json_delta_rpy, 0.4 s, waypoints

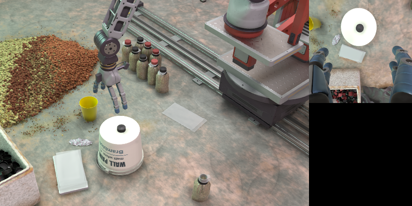R 873 -148 397, 0 0 -100, 0 100 0, 126, tips 18 -74 147, 18 74 147, -18 74 147, -18 -74 147. Base. Camera 1519 858 1413, -49 -57 -66, -77 64 3

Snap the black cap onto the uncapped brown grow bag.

{"arm": {"position": {"x": -3.7, "y": 0.4, "z": -8.6}, "grip": 0.88, "thumb": {"thumb_x": 0.0, "thumb_y": 11.8, "thumb_z": 0.1}, "index": {"index_x": 0.0, "index_y": -11.9, "index_z": 0.2}, "middle": {"middle_x": 0.0, "middle_y": -11.9, "middle_z": 0.2}, "ring": {"ring_x": 0.0, "ring_y": 11.9, "ring_z": 0.2}}, "base": {"forward": 0.0, "left": 0.2, "turn_left": 0.0}}
